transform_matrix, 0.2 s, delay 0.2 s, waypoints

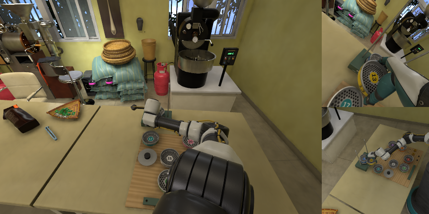R 382 -629 137, 3 -6 -100, 43 -90 7, 96, tips 15 -12 122, 21 114 119, 4 110 124, -13 105 122, -28 104 102. Base. Head -62 38. Camera 31 -83 748, 37 -69 -63, -88 -47 0
matrix: 0.903 0.429 0.027 0.382 0.430 -0.901 -0.059 -0.629 -0.001 0.065 -0.998 0.137; gripper: 0.096; thumb: 0.015 -0.012 0.122; index: 0.021 0.114 0.119; middle: 0.004 0.110 0.124; ring: -0.013 0.105 0.122; little: -0.028 0.104 0.102
base: 0.000 0.000 0.000
head: -1.078 0.671

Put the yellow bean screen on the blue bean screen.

matrix: 0.956 0.291 0.022 0.410 0.292 -0.954 -0.070 -0.719 0.001 0.073 -0.997 0.147; gripper: 0.094; thumb: 0.013 -0.002 0.124; index: 0.021 0.106 0.122; middle: 0.004 0.100 0.126; ring: -0.012 0.102 0.122
base: 0.000 0.000 0.001
head: -1.076 0.670
